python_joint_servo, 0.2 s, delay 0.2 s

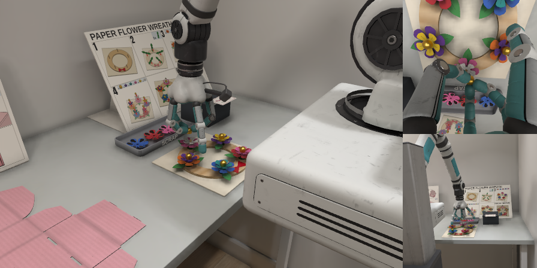R joints 14 32 119 1 29 -55, 497 -110 62, 0 1 -100, 77 64 1, 9, tips 0 -12 133, 90 -29 145, 8 10 133, -7 10 133, -92 -30 144. Torso joints 705. Base. Camera 16 496 442, 53 -72 -45, -80 -60 3
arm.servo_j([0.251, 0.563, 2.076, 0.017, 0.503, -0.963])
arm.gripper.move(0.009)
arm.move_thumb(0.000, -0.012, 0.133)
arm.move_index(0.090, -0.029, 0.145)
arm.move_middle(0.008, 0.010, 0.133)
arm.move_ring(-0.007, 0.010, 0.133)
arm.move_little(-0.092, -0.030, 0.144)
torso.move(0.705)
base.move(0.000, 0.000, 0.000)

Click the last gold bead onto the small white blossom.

arm.servo_j([0.266, 0.601, 2.068, 0.007, 0.470, -0.977])
arm.gripper.move(0.000)
arm.move_thumb(0.000, -0.005, 0.128)
arm.move_index(0.089, -0.029, 0.145)
arm.move_middle(0.004, 0.005, 0.129)
arm.move_ring(-0.004, 0.005, 0.129)
arm.move_little(-0.089, -0.029, 0.145)
